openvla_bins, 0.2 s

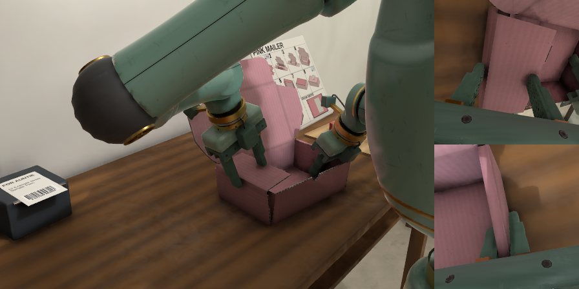R 225 56 1026, -33 64 70, 77 -25 59, 9. L 60 49 868, 30 76 57, 71 -58 39, 58. Base. Camera 463, 0 -92 -38

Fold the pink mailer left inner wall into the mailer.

128 128 128 128 128 128 0 130 128 131 129 129 126 122 128 128 128
